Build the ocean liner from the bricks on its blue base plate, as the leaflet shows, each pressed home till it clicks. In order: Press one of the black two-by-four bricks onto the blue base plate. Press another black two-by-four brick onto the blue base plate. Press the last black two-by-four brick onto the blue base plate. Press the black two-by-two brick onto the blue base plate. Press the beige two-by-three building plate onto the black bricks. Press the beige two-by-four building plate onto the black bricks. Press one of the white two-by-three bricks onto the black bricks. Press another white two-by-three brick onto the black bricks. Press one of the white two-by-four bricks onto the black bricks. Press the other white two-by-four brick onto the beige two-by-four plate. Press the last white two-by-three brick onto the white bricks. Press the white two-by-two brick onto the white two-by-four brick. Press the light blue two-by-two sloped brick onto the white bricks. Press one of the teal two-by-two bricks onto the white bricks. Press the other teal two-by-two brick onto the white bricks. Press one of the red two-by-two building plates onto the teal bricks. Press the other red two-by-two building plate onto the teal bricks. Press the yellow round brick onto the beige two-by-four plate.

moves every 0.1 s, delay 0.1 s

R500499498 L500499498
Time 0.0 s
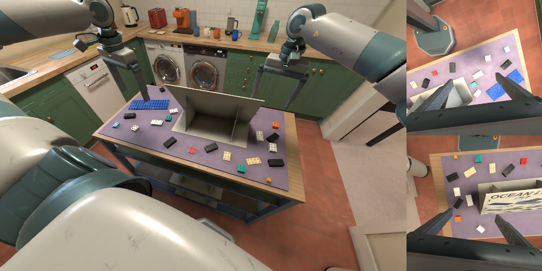C551 R570590371500600500414500551128e609537296 L427585375500600500414500550128e363522320

R500497498 L500497498
R500492498e497493502 L500491498e501493502
R500483498e498485502 L500483498e501484502
R501475498e498476502 L500474498e501475502
R501468498e497471502 L500468498e501470502
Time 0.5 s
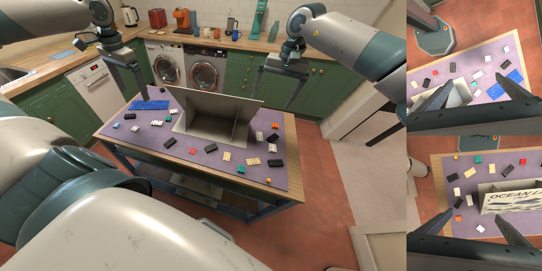C551 R569590371500600500414500551128e609537296 L427585375500600500414500550128e363522319

R501463498e496468502 L500463498e502467501
R500465499e496469502 L500465498e502468501
R500469499e497472502 L500469498e502471501
R500473498e497475502 L500473498e501474502
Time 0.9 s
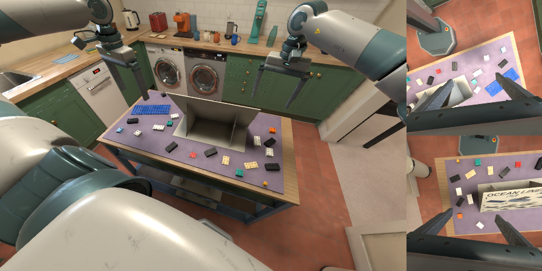C551 R570589371500600500414500551128e609536296 L427583375500600500414500550128e363521319

R500473498e498475502 L500473498e501474502
R500472498e498474502 L500472498e501472502
R501471498e498472502 L500471498e501471502
R501472498e498473502 L500472498e501472502
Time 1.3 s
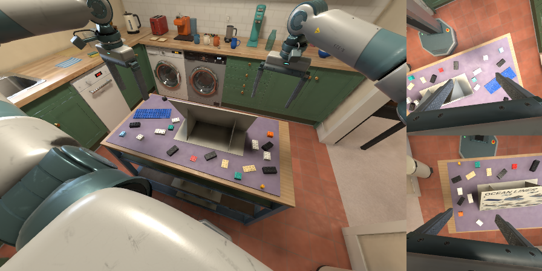C551 R569589371500600500414500551128e609536296 L427583375500600500414500550128e363521319

R501476498e498475502 L500476498e501475503
R500484498 L501484498
hold
L500497498
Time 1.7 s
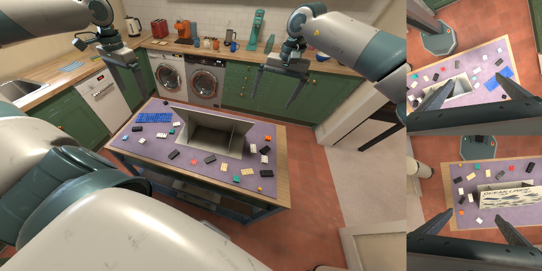C551 R570590371500600500414500551128e609537296 L427585375500600500414500550128e363521319

hold
hold
hold
hold
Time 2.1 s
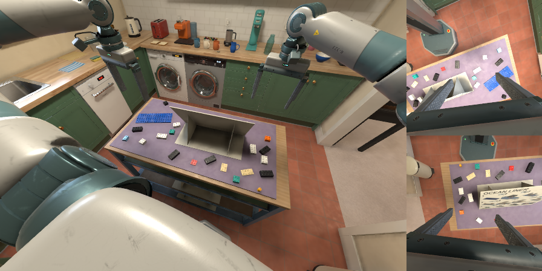C551 R569590371500600500414500551128e609537296 L427584375500600500414500550128e363521319

B500504502
B499511505
B499521508
B499530511
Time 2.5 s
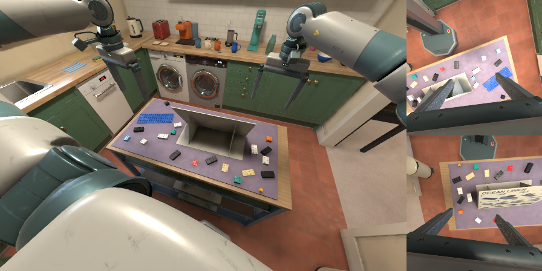C551 R569590371500600500414500551128e608537296 L427584375500600500414500550128e362521320

B498539515
B497546518
B497552521
B497556522
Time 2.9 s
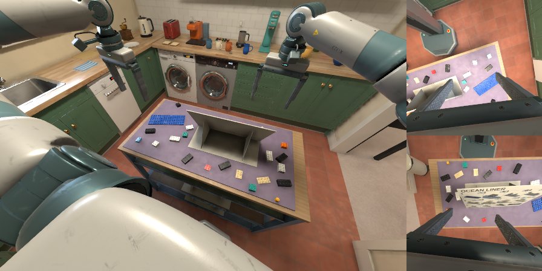C551 R569590371500600500414500551128e611537294 L427584375500600500414500550128e365522319

B496560524
B495562524
B496563525
B496561524
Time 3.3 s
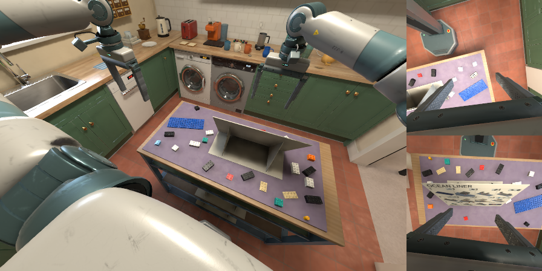C551 R569590371500600500414500551128e612537294 L427584375500600500414500550128e366521319

B496559524
B496555522
B497550520
B498544517
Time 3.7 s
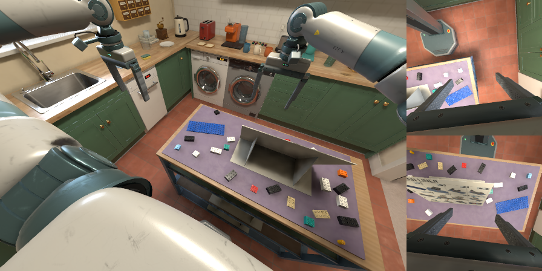C551 R570590370500600499414501551128e613537293 L428585375500600500414500550128e367521318

B498536515
B499528511
B499519508
B500510504
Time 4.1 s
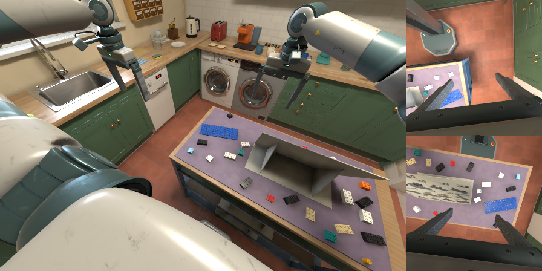C551 R570590370500600499414501551128e612537294 L428585375500600500414500550128e365521318

hold
hold
hold
hold
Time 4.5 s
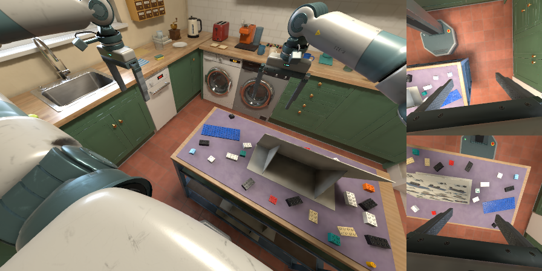C551 R570590371500600500414500551128e609537296 L428584375500600500414500550128e363521319

hold
hold
hold
hold
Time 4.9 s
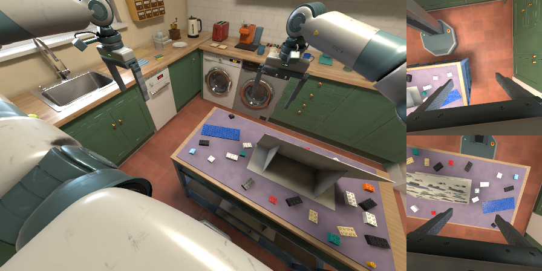C551 R569590371500600500414500551128e609537296 L427585375500600500414500550128e363521319

R503499497500504500500
R503499497500509500500
R503499497500515500500
R504499496500519500500
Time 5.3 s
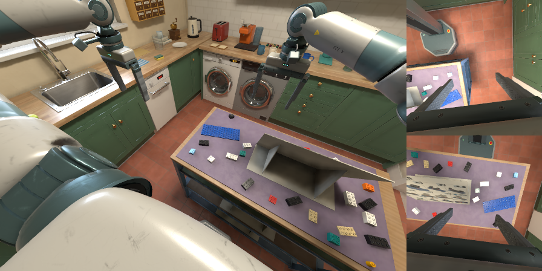C551 R570590371500600499417500556128e609537296 L427584375500600500414500550128e363521319

R505499495500521500500
R507499495500522500500 L500499498
R507499495500523500500
R507499495500523500500
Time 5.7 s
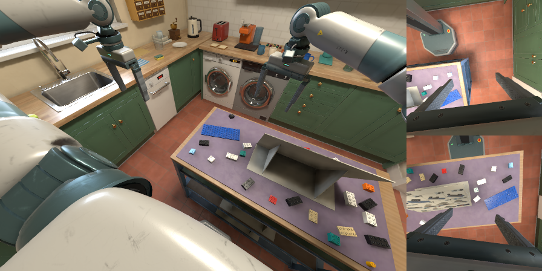C551 R572590370500600499433501574128e610537295 L427584375500600500414500550128e363521319

R507499495501523500500
R507499496501522500500
R507499496500522500500
R507499495500522500500
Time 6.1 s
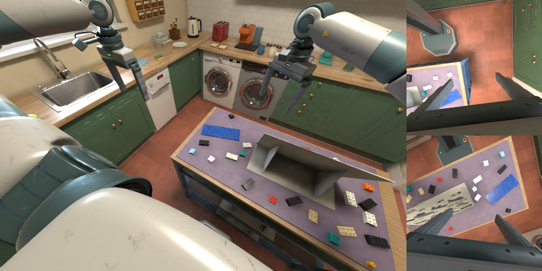C551 R574590369500600500456500590128e613537294 L427584375500600500414500550128e363521319

R507499495500523500500
R507499495500523500500
R507499495500523500500
R508499495500522500500
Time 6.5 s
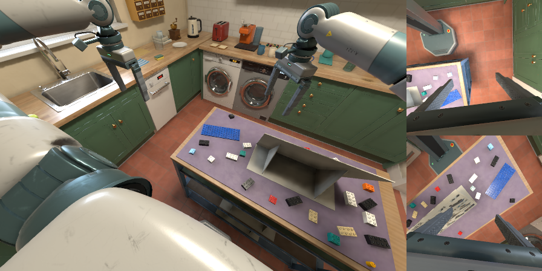C551 R576590368500600500481500598128e614536293 L427584375500600500414500550128e363521319

R508499495500522500500
R507499495500522500500
R506499495500523500500
R506499495501523500500
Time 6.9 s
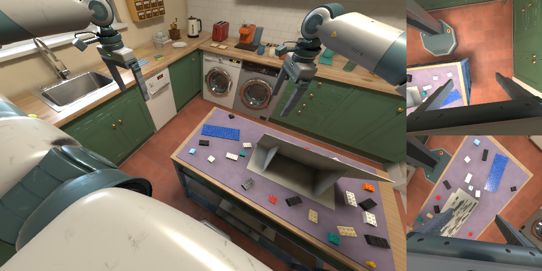C551 R578590367500600499508501600128e616536291 L427584375500600500414500550128e363521319

R506499495501523500500
R507499495500522500500
R507501495499522500500
R507503495498522499500
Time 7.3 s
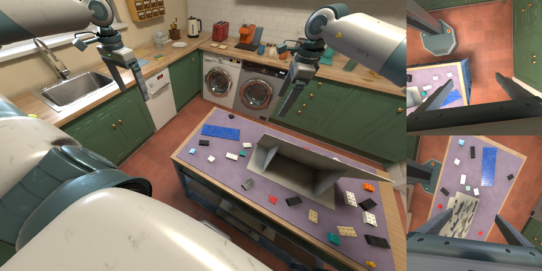C551 R581590366500600500534500594128e618536290 L427584375500600500414500550128e363521319

R507505494497522498500
R508505494497522498500
R508505493497522498500
R508506493497522498500
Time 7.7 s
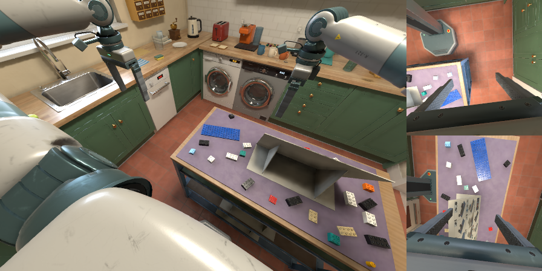C551 R583592364501600496558502582128e618536290 L427584375500600500414500550128e363521319

R508506493497522498500
R507506493496522498500
R507505494496522498500
R507505494496522498500
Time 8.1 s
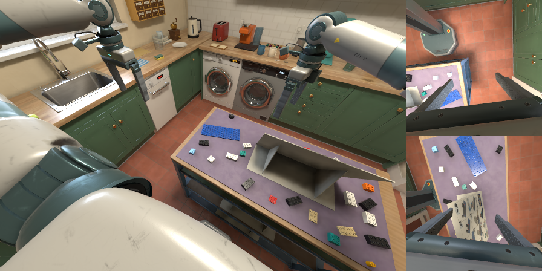C551 R585594363502600492577504563128e618537290 L427584375500600500414500550128e363521319

R508505494497522497500
R508505493497522497500e497497502
R508505493497522498500e497492501
R508505494497522498500
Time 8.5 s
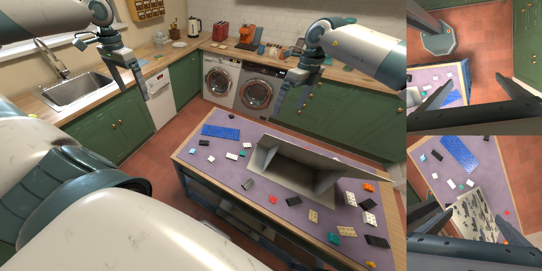C551 R588596361502599487591503541128e617538290 L427585375500600500414500550128e363521319

R508505494497522498500
R507505494497522498500
R507505494497522498500
R507507494496522498500
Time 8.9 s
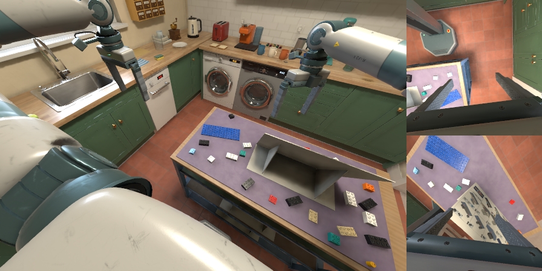C551 R590598360500598483599502515128e617536290 L427584375500600500414500550128e363521319

R506512493495522499500
R505520493494522500500
R506529493493521501500
R506536494493521501500
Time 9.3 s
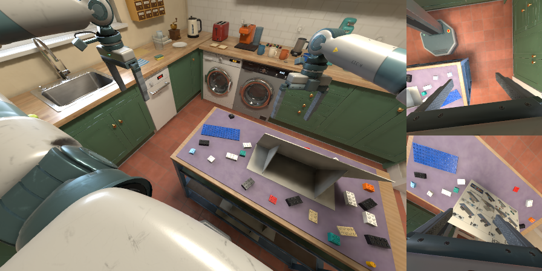C551 R592603358496597477599501489128e617538291 L427584375500600500414500550128e363521319

R506539494492521502500
R504541493492521503500
R504541493492521503500
R504539494493520502500
